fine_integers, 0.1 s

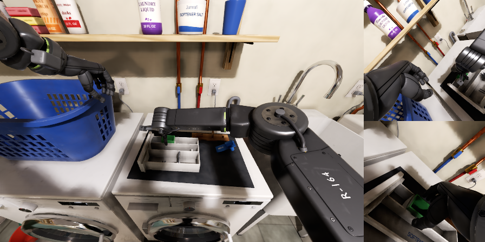R 544 134 74, 0 0 -100, 100 7 0, 57, tips 13 5 104, 18 74 105, 3 74 106, -11 74 103, -23 73 92. L 425 263 337, 19 -4 -98, -96 20 -19, 18, tips 13 -24 105, 18 -55 105, 4 -55 105, -10 -55 102, -23 -57 91. Base. Camera 140 13 480, 80 10 -59, 13 -99 0
54424,13389,7366,-21415,-22975,-42,5651,1276,469,10422,1754,7355,10549,297,7406,10557,-1063,7386,10262,-2254,7334,9217,42526,26334,33710,-19017,23371,-2341,1829,1287,-2399,10450,1783,-5460,10512,388,-5514,10476,-1046,-5509,10229,-2310,-5735,9135,0,0,0

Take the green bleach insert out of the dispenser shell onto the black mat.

54413,13396,7210,-21418,-22975,-52,5658,1282,478,10425,1750,7373,10548,292,7423,10559,-1060,7404,10262,-2296,7550,9141,42513,26351,33699,-19015,23370,-2341,1835,1337,-2356,10451,1846,-5505,10514,425,-5554,10482,-1044,-5511,10226,-2314,-5738,9133,-6,-3,0
